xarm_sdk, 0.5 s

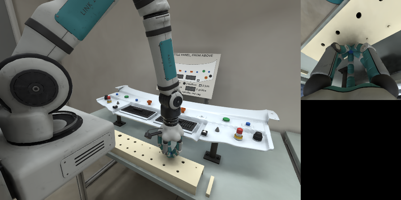R 420 -161 65, 7 -3 -100, 100 -1 7, 11, tips 0 -14 146, 13 -4 146, 9 11 147, -8 11 147, -13 -5 147. Base. Camera -66 -357 485, 80 50 -33, 53 -85 1
arm.set_servo_cartesian([420.3, -160.6, 65.4, 176.1, 1.5, 89.5])
arm.set_gripper_position(62)
arm.move_thumb(0.0, -13.8, 146.4)
arm.move_index(13.2, -4.5, 146.1)
arm.move_middle(8.6, 10.8, 146.7)
arm.move_ring(-8.3, 10.8, 146.7)
arm.move_little(-12.9, -4.5, 146.5)
base.move(0.0, 0.0, 0.0)

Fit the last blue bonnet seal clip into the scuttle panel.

arm.set_servo_cartesian([405.6, -171.3, 157.4, 177.4, 1.1, 89.6])
arm.set_gripper_position(1)
arm.move_thumb(0.0, -3.4, 140.8)
arm.move_index(-1.0, 0.3, 137.8)
arm.move_middle(-1.4, -2.2, 137.5)
arm.move_ring(1.5, -2.2, 137.6)
arm.move_little(2.0, 0.3, 137.9)
